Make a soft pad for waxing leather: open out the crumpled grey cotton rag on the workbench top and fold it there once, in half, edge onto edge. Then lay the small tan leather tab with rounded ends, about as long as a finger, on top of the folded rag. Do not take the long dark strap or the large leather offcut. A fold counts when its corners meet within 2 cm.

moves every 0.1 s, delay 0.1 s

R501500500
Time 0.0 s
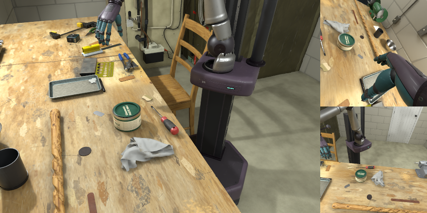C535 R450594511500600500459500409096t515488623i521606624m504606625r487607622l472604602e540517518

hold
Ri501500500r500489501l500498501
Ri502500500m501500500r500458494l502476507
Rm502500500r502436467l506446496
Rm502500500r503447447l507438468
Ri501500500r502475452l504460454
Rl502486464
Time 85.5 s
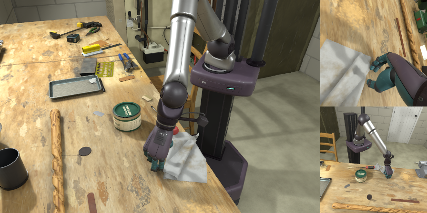C535 R504654391499595530462527412028t515525624i523567625m506568625r490540566l479539560e522539467

R498501505500501500500i501501500
R495501508500503500500
R491501512500506500500
R488501514500509500500
R487500516500511500500i500502500
R487500516500511500500
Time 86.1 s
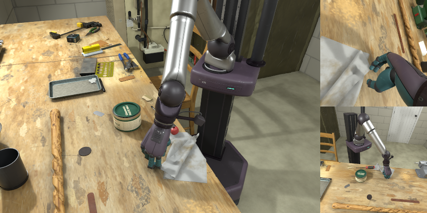C535 R501654394501595530457527414027t515525624i524567625m506568625r490540566l479539560e522538468

R487500517500511500500i500503500
R488499516500511500500i500503501
R492495512
R496491507499507501500
R500490503494508502500
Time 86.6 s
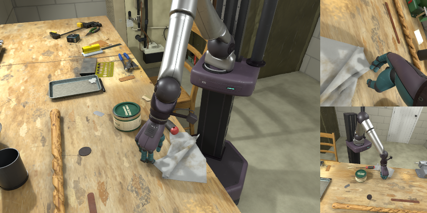C535 R497653399505596529446527421029t515525624i524569626m506568625r490540566l479539560e523536470

R504491500489512504500i500499500
R507494499485515506500i500498500
R509496498483517506500e553485480
R509498498482517506500e565489472
R509498498483517506500e573495467
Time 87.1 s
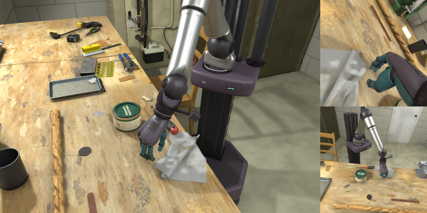C535 R499652398503599514432512428028t515525624i524568626m506568625r490540566l479539560e533531469

R507497499487513504500
hold
hold
hold
R500499501
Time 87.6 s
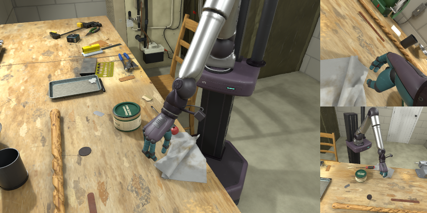C535 R500651397500600500422500437028t515525624i524568626m506568625r490540566l479539560e552530461

hold
hold
R501501499502500498500
R501502497505500494500
R501502495508500491500
R502502494510500489500
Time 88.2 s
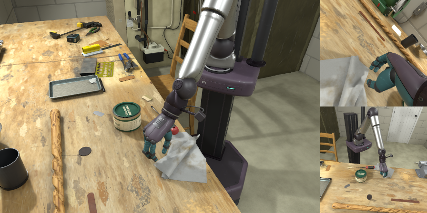C535 R501651397501600502422502437028t515525624i524568626m506568625r490540566l479539560e549530462

R503502493511500487500
R504504494511500488500
R503507496507500491500
R502508498
R502506500
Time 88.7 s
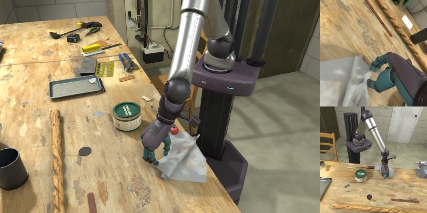C535 R502653395515598515424521439028t515525624i524568626m506568625r490540566l479539560e530534466

R500503502
R497501505500502499500i500501500
R495501509500504499500
R492501511500505500500
R492501512500506500500
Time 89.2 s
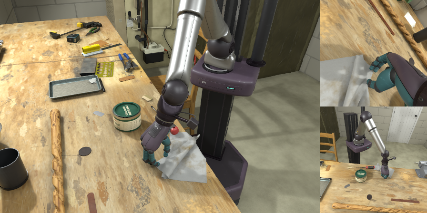C535 R502654395518597516423524440027t515525624i524567625m506568625r490540566l479539560e529535466

R491501512500506500500i500503500
R493501511
R495501508501503500500
Ri500503501
hold
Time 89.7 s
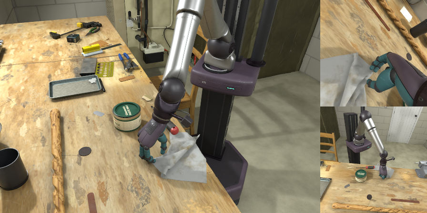C535 R499654398519597514420524445028t515525624i524567625m506568625r490540566l479539560e529534468

hold
Ri500503501
hold
R499501502500501500500
R499501503500507501500
R498501504499515502500i500504501
R498501505499522503500
R498501505499524503500
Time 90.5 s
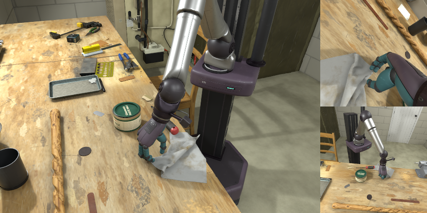C535 R499654399519597513417523450028t515525624i523567625m506568625r490540566l479539560e530534467

R498501504499519502500
hold
R499501503500506501500
hold
hold
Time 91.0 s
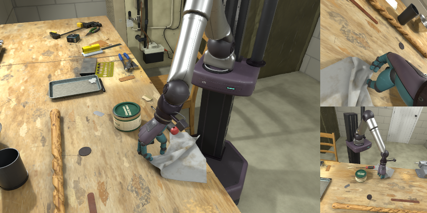C535 R498654399519598508407520469028t515525624i523568626m506568625r490540566l479539560e534533464

Ri501503500
hold
hold
R501502502498501505500e515499491
R502503502496501510500
R504504502494501515500
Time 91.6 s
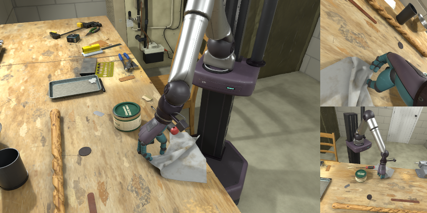C535 R498654400517598507406518470028t515525624i524568625m506568625r490540566l479539560e535533463

R505505502494501517500
R504504502495501514500i500503501
hold
hold
Ri500503501
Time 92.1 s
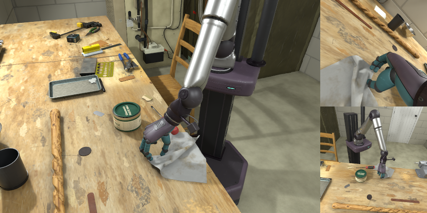C535 R499655400500600500404500471028t515525624i524568625m506568625r490540566l479539560e550533457

hold
Ri500502501
hold
Rt501504500i500496500m500496500
R500501502i500494500m500495500
Rt500505500i500494500
Rt500504500i500493499m500495500
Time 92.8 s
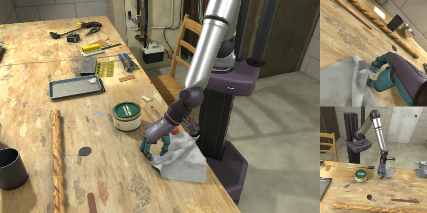C535 R499655400499600500404499471023t515527624i524567626m506565625r490540566l479539560e552533456

Rt500504500
Rt500504500
Rt501505499i500497500m500498499r500500499l500500499
Rt501511497i499494499m500495498r500500497l500500497
Rt501515495i499492498m500493497
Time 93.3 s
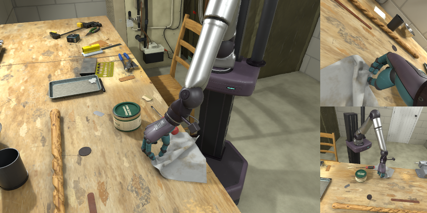C535 R499655400499600500404499471012t515533624i524560625m506560625r490540566l479539560e552533456

R500501501t501511496r500500497l501500497
Rt500503499i500497499m500498499r500500497l501501498
Rt500498501i500499500m500501501l501501498
Rt500496502i500500501r500500497l500500498
Rt500495502i500501501m500502502l500500498
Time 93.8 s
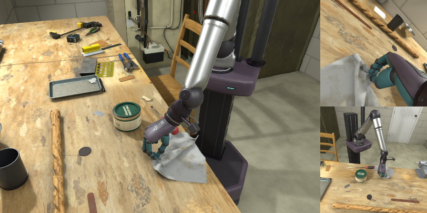C535 R499656400499600500404499471000t516542621i523554624m506554623r490540561l479540556e552533456

Rr499501499
Rt500497501l500501500
Rt500497501r500501502l500500502
hold
Rt500499500r500500503l500499503
R500501501t500504499i500498500m500498499l500499501
R500502501t501510497i499496499m500495498r500500499l500500499
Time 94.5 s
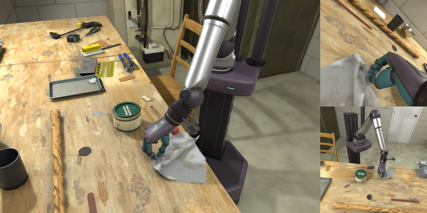C535 R499656400499600500404499471002t516538623i523554625m506556625r490541562l478540557e552533456

Rt501513496i499494498m499493497r500500497l501501498
Rt501511496l501501498
Rt501510496i499494497r500500497l501501498
Ri499494498m500496499l500500498
Rr500501497l500500498
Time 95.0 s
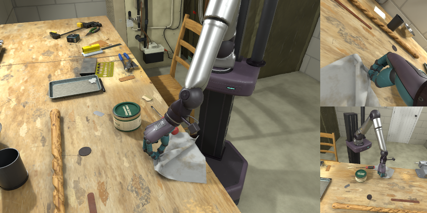C535 R499656400499600500404499471000t515546621i523551624m505551622r490541559l479541554e552533456

Rl500500498
Rl500501498
Rt502508497i499495498m500497498r499501499
hold
Rr499501499
R500501501r500501499
R500499501
R500497501
R500493501
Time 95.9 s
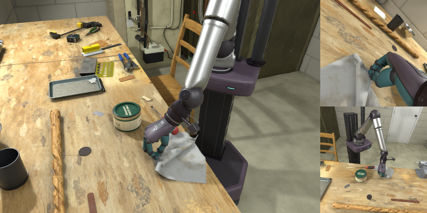C535 R499656400499600500404499471000t515546621i523551624m506550623r490543556l478542551e552533456

R500490501
R500488501
R500488501i498494498
R500491501
hold
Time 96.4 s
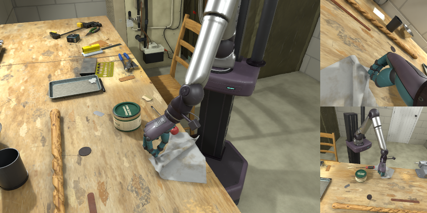C535 R499652400499600500404499471000t515546621i523552625m506551623r490543556l478542551e551531458

Rt500496503i500497500m500499502r500497510l501497509
hold
Rt500497503i500499500
R499499501500499500500t500489501i501509500m500510500r500500502l500500502
R498498499500496500500t500481501i501516500m500518501r500500501
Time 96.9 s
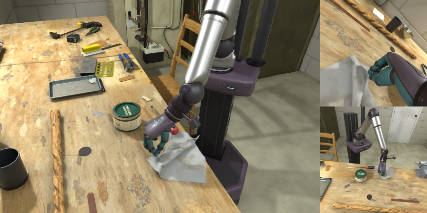C535 R499651400499600500404499471000t515543624i524552626m506550625r490540566l479538560e551531459

R496498498500493499500t500481501i500515501m500516500
R497498498500493499500t500488500i499513500m500513500
hold
R499499500
hold
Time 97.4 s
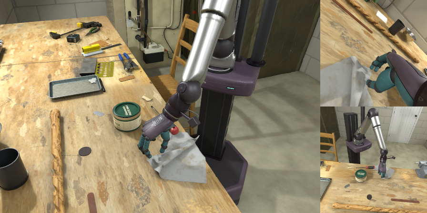C535 R498651399500600500407500464032t515523625i523570625m506571625r490540566l479539560e549530460

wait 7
Rt500506500i500495500m500496500
hold
Ri500495500m500496500
Rt500503500i500496500m500496500
Rt500501500i500499500m501500500
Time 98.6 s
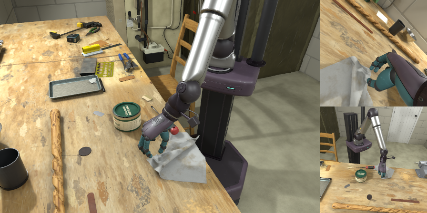C535 R498651399500600500407500464024t516528624i523566625m506568625r490540566l479539560e549530460

Rt500506498i500497499m500497499r500500499l500501499
Rt500502500m500499500r500501500l500501500
Rt500507498i500495499m500496499r500501498l500501499
Rt501511497i499494499m500494499r500500497l501500497
Rt499500500i500501500m500500501r500500501l501500500
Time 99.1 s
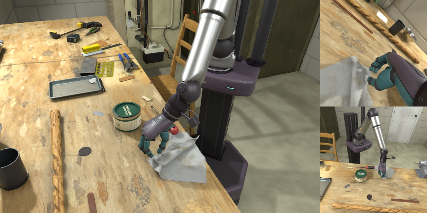C535 R498651399500600500407500464016t516533624i523562625m506564625r490541565l478540559e549530460

R499500501499498501500t499494502i500503501m500501501l500500501
R496502500499493501500r500500502l500500502
R495505500498490502500
R494506500499490502500
R496507500499492501500
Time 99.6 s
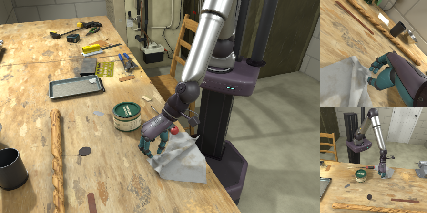C535 R497652399499600499409499460017t515531625i523563625m506563625r490540566l479539559e550531460

R497507500
R499508501
R499508501
R500507501
hold
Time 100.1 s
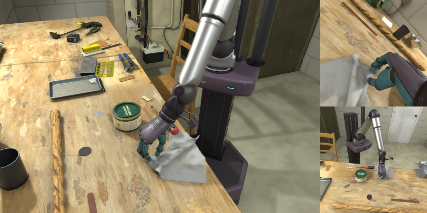C535 R496655398498600499412498453018t515531625i523563625m506563625r490540566l479539559e551532457

hold
hold
hold
hold
Rt501501500i500499500m500499500
Rt501506498i500498499m500498499
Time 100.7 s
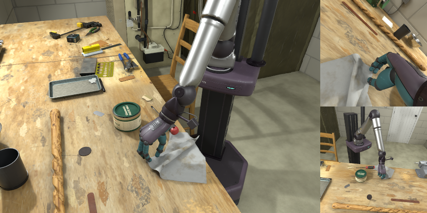C535 R496655398498600498412498453017t515531624i523563625m506563625r490540566l479539559e551533456

Rt500503500i500497500m500497500
R499501501t501507498i500498499m500498499
Rt501510497i500496499m500496498r500500497l500500498
Rt502516495i499493498m500494497
R500501501t501512496r500500497l501500497
Rr500500497
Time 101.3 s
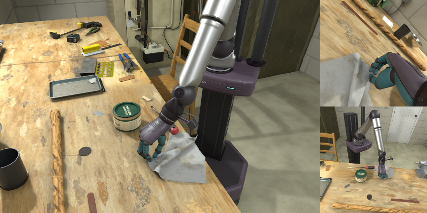C535 R496656398498600499412498453001t516542621i523558624m506558623r490540564l479540558e551533456

R501501501t500502499m500498500r500500497l501501498
R500502501t500499501i500499500m500500501l500500498
R500503501t500497501i500500501m500501501r500500497l500500498
Rt500496502i500501500m500502501l500500498
Rt500495502i501502501m500502501r500501498l500501498
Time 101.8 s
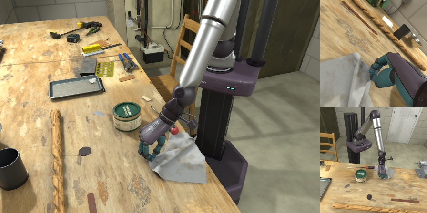C535 R496656398498600498412497453000t516545621i523555624m506556623r490540560l479540555e551533456

Rt500495502
Rt500494502i501503501m500502501r500501501l500500501
R501502501r500500502l500500502
Rt499494502r500500503l500499503
Rt499493503m500501501r500500503
Rr500500503l501499502
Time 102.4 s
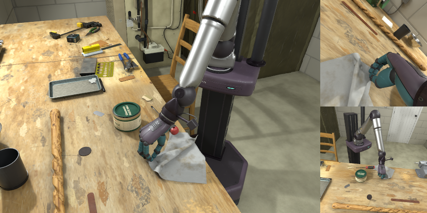C535 R496656398498600498412497453000t516543621i523556624m506559624r490541561l478540555e551533456

Ri500503502l501500502
Rr500500502
Ri500502501
Rl500500501
Rr500500501
R500499501
R500496501t500490502i501505501m500503500l500500501
R500493501501500499500t500484502i501511501m500509500r500499501
